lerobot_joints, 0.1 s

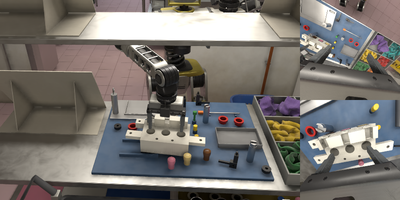R joints 100 18 -111 44 -69 87 -138, 595 -198 995, -6 1 -100, 32 95 -1, 100. L joints 125 15 -94 74 -58 104 -119, 438 49 1224, 0 0 -100, 0 100 0, 110. Torso joints 429. Base. Camera 1402 -374 1637, -83 12 -54, 16 99 -2
{"right_j1.pos": 99.7, "right_j2.pos": 18.1, "right_j3.pos": -110.8, "right_j4.pos": 44.1, "right_j5.pos": -69.1, "right_j6.pos": 87.3, "right_j7.pos": -138.2, "right_grip.pos": 91, "left_j1.pos": 125.5, "left_j2.pos": 15.5, "left_j3.pos": -94.1, "left_j4.pos": 73.7, "left_j5.pos": -58.3, "left_j6.pos": 104.3, "left_j7.pos": -118.9, "left_grip.pos": 100, "t1.pos": 429.4, "forward.pos": 0.0, "left.pos": 0.0, "turn_left.pos": 0.0}

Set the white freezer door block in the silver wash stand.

{"right_j1.pos": 99.2, "right_j2.pos": 18.4, "right_j3.pos": -110.9, "right_j4.pos": 44.8, "right_j5.pos": -69.3, "right_j6.pos": 86.5, "right_j7.pos": -137.9, "right_grip.pos": 91, "left_j1.pos": 125.5, "left_j2.pos": 15.5, "left_j3.pos": -94.1, "left_j4.pos": 73.7, "left_j5.pos": -58.3, "left_j6.pos": 104.4, "left_j7.pos": -118.9, "left_grip.pos": 100, "t1.pos": 429.4, "forward.pos": 0.0, "left.pos": 0.0, "turn_left.pos": 0.0}
